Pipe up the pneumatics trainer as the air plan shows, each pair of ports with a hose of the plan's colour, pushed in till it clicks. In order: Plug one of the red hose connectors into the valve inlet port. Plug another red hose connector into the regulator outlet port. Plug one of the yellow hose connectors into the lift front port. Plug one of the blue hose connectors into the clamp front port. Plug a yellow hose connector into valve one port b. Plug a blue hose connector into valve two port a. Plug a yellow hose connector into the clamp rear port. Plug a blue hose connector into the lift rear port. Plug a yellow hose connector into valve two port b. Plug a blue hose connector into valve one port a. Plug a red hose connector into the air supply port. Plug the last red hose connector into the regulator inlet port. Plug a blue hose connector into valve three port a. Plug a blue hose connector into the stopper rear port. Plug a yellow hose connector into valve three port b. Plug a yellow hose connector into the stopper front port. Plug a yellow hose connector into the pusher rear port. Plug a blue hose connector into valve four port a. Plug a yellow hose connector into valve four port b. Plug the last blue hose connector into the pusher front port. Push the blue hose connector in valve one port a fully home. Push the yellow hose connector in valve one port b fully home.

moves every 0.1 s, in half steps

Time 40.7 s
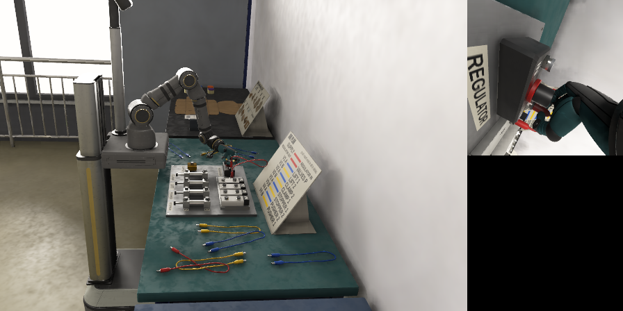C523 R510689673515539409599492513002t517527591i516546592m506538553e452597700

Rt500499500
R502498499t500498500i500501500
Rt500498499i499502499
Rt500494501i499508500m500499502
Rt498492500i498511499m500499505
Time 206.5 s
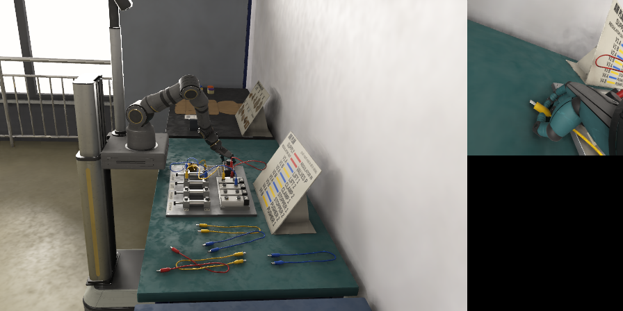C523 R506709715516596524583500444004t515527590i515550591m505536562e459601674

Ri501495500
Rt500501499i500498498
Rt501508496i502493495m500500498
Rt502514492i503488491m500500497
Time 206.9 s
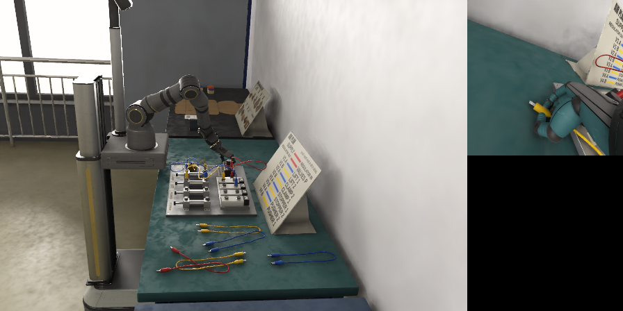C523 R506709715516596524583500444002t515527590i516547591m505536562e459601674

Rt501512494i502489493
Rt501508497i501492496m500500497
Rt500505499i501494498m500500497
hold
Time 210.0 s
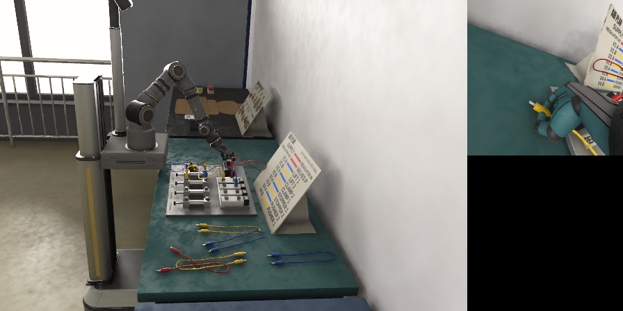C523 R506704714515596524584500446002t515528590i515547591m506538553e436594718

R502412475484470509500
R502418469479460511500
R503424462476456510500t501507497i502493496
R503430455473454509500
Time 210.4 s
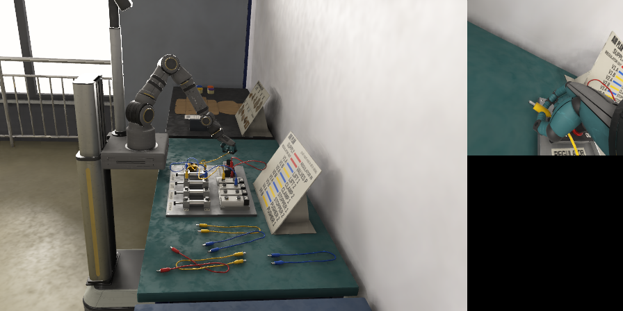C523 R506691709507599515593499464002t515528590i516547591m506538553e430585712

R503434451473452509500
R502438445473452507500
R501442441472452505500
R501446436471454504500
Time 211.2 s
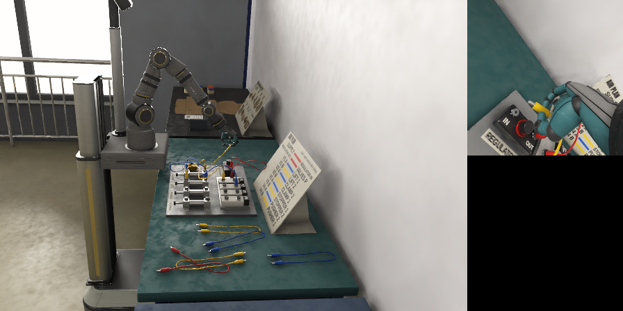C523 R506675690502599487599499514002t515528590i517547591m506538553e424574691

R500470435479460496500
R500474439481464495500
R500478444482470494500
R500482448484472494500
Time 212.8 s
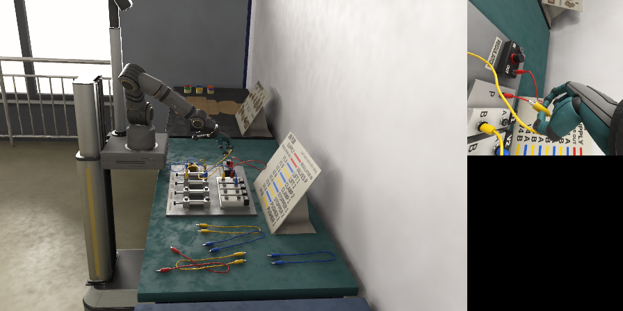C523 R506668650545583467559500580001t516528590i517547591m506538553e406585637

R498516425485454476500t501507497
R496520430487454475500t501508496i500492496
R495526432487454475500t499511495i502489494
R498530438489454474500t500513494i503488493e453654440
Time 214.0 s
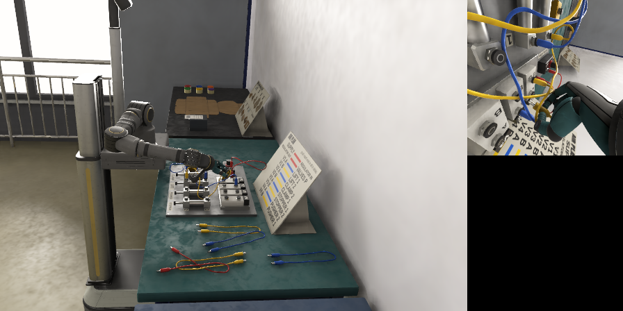C523 R506683628583556500500500600001t515528590i516547592m506538553e393643615

hold
R500506500500498500500
hold
hold
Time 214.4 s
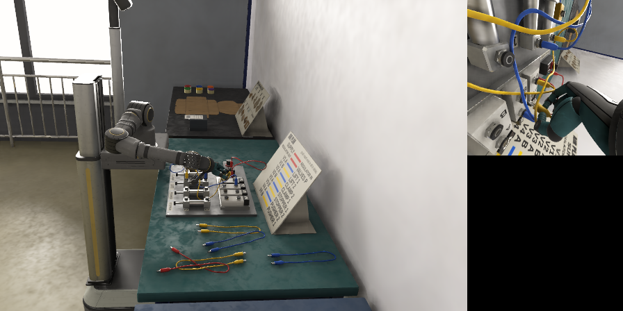C523 R506684628583556501499500600001t514528590i516547592m506538553e393644615

hold
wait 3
R504500500
hold
hold
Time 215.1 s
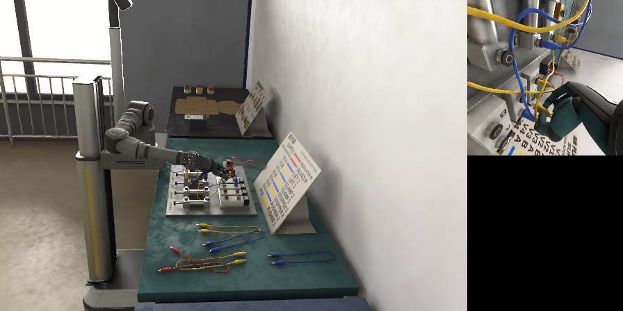C523 R506684628583556501499500600001t514528590i516547592m506538553e393644615

R503500501
hold
hold
hold
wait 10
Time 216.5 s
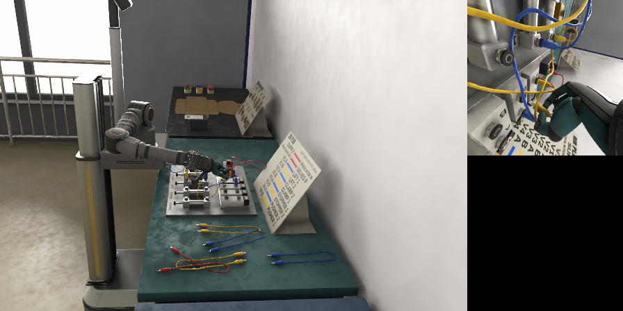C523 R506684628583556501499500600001t514528590i516547592m506538553e394644615

hold
hold
hold
hold
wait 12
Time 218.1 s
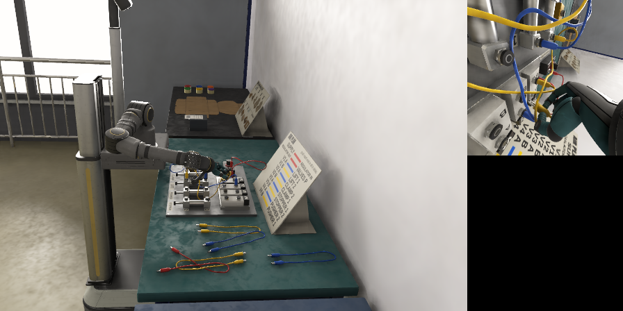C523 R506684628583556501499500600001t514528590i516547592m506538553e394644615

hold
hold
hold
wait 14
R503502501502502495500
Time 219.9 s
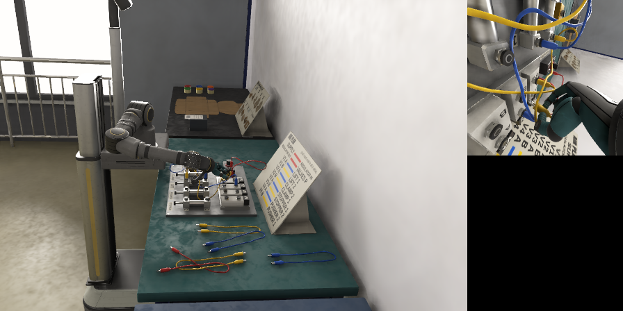C523 R506684628583556501499500600001t514528590i516547592m506538553e394644615

R503504501507504491500
R503508501508504488500
R503512501507502491500
R503510501504502494500
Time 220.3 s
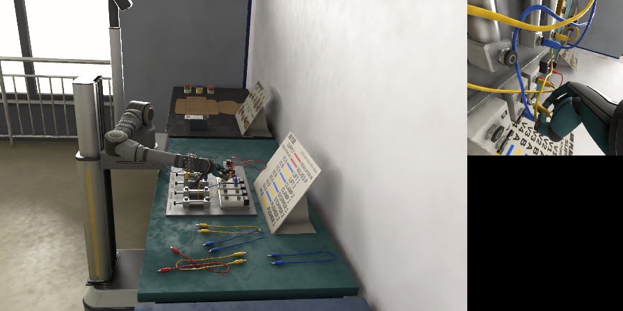C523 R507685628586551501501497600001t514528590i516547592m506538553e392648616

hold
Rt502510495i502490494
Rt502511494i502488493
Rt501510495i502489494
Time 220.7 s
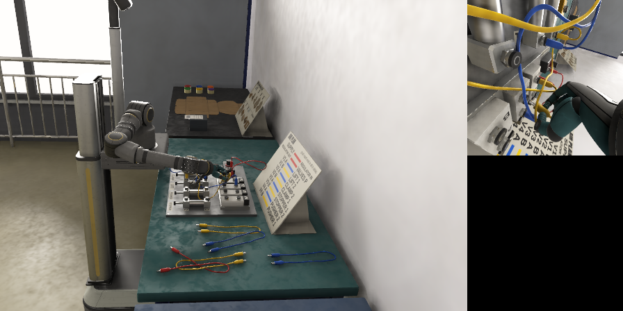C523 R507686628586550501501496600001t514529590i515547592m506538553e392649616

Rt501508497i502492496
hold
Rt502510496i501490494
Rt502512495i501488493
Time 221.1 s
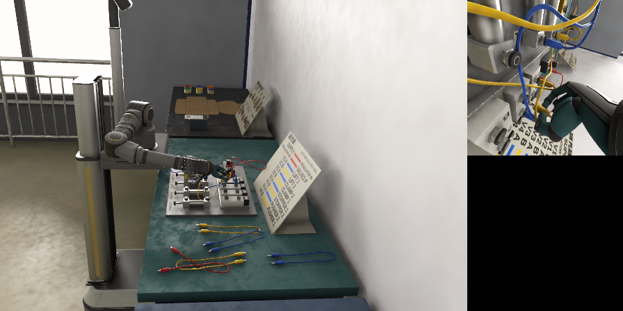C523 R507686628586550501501495600001t514529590i516547592m506538553e392649616

Rt502513493i502487491
Rt502511495i503489494
Rt502508496i502491495
hold
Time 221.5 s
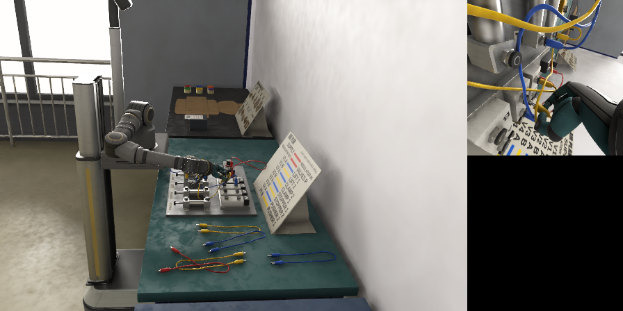C523 R507686628586550501501496600001t514529590i515547592m506538553e392649616

hold
hold
Rt501510495i501489493
Rt501512494i501488492
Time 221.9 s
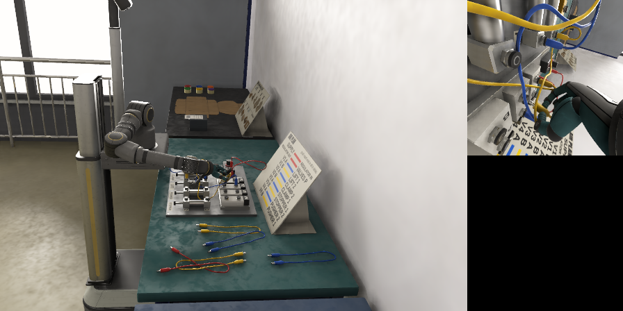C523 R507686628586550501501495600001t515529590i517547592m506538553e392649616

Rt502513494i502487492
Rt501508497i502491495
hold
hold
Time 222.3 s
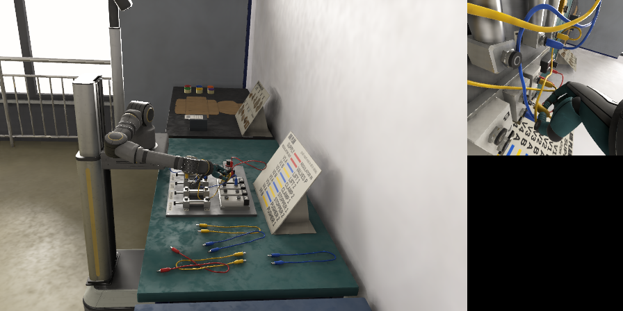C523 R507686628586550501501496600001t514529590i516547592m506538553e392649616

hold
Rt501509496i501490494
Rt501511495i501489493
Rt502513494i502487492
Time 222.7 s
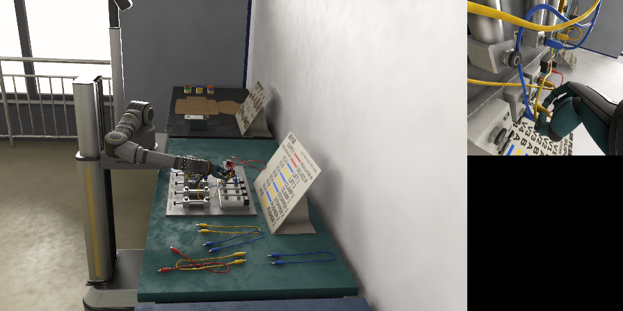C523 R507686628586550501501495600001t514529590i517547592m506538553e392649616

Rt502514493i501486491
Rt503515492i502485490
Rt502512495i502488493
Rt502508496i502491495
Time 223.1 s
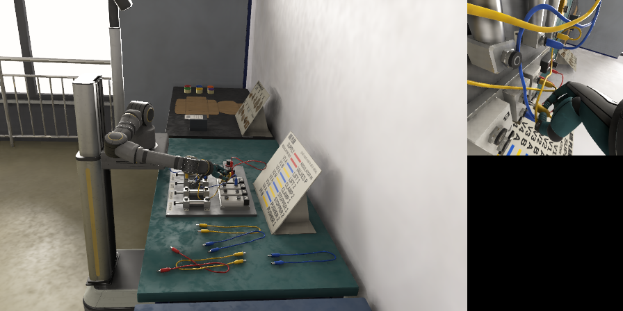C523 R507686628586550501501496600001t513529590i516546592m506538553e392649616

hold
Rt502509496i500490494
Rt502511495i498489493
Rt503512494i499488492
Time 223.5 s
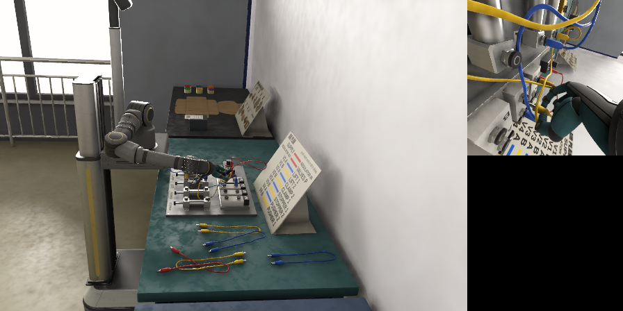C523 R507686628586550501501496600000t513529590i518546592m506538553e392649616

Rt502508497i499491495
hold
R500500500
R502500499499500498500
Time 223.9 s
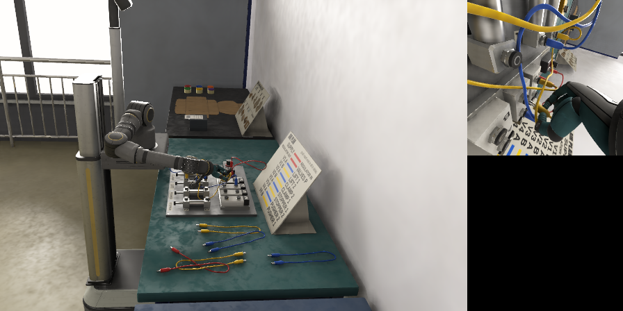C523 R507686628586550501501496600001t513529590i515547593m506538553e392649616

R502502499499502498500
R504504500
R503506501
R502506499
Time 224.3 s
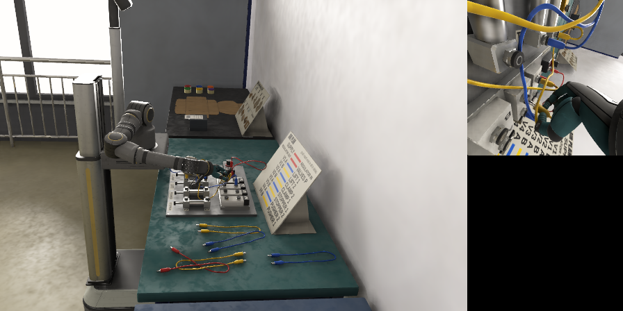C523 R507686628587550500502496600001t513529591i515547593m506538553e392650616

R500506500
R500506500
hold
R500504500
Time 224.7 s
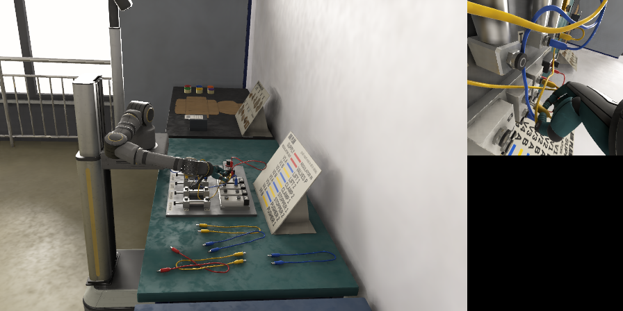C523 R507687628587550500502496600001t513529591i515547593m506538553e392650616

R500504500
R500506500
Rt502510495i502489493
R502500499t503513493i503487491
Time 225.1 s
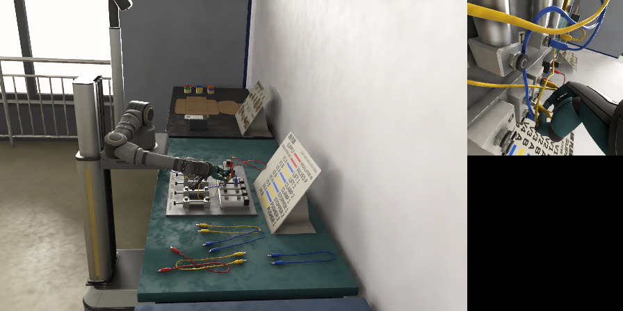C523 R507688628587550500502496600001t513529590i516547593m506538553e391651616

hold
Rt503512494
hold
hold
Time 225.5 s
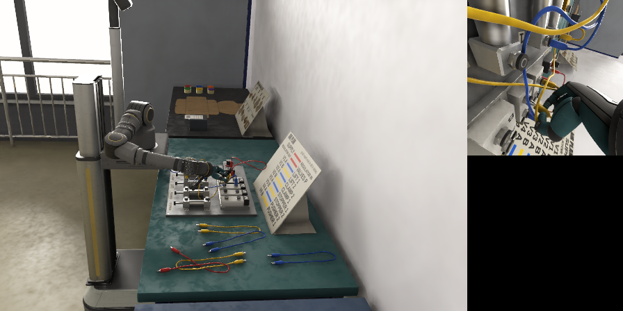C523 R507687628587550500502496600001t514529590i515547592m506538553e392650616

hold
R501504502t502511495i503488493
R498506501t502508497i502491495
R496506502t502509496i502490494
R492504501t502511495i502488493
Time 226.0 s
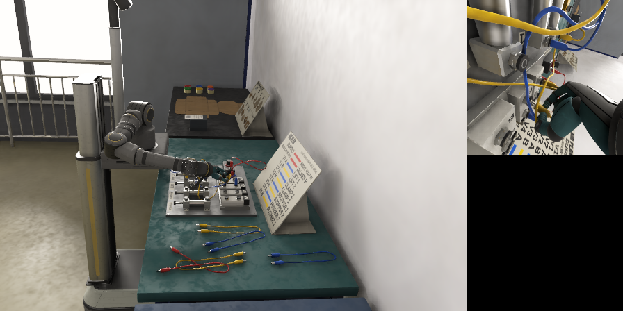C523 R506688628587550500502496600001t514529590i517547593m506538553e391650616

R489504500498500501500t503513494i502487491
R487504499t503514493i501485490
R487504499t503515492i502484489
R487504501t504517491i504483488
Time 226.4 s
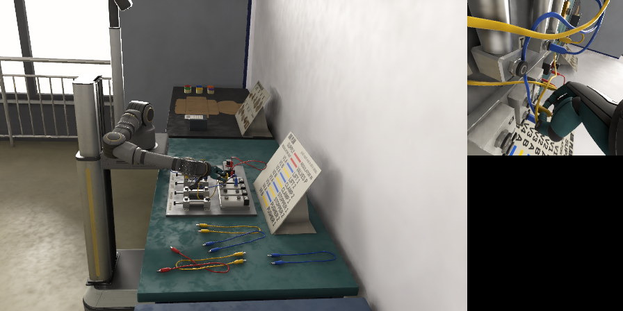C523 R505688628587550500502497600000t513529590i515547593m506538553e390650617

R489504500
R492504501500500500500
Rt504517490
R498502501
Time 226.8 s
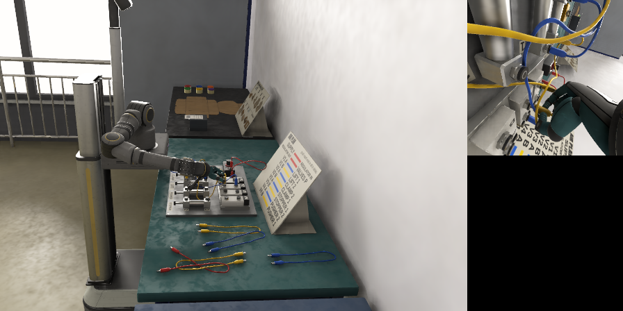C523 R504688628587550500502497600000t513529590i515547593m506538553e388650617

hold
hold
R498500501504500500500t505520488i505480485
R497502499508500499500t505521487i505480484
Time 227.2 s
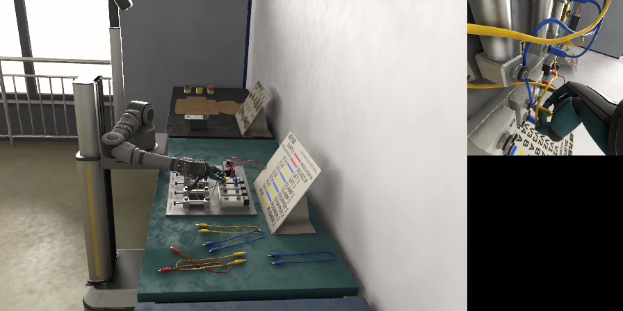C523 R504688628587549500502496600000t513529590i515547593m506538553e388651617

R497504499i505479484
R498510501
R500514500503500501500t505521486
R500516500
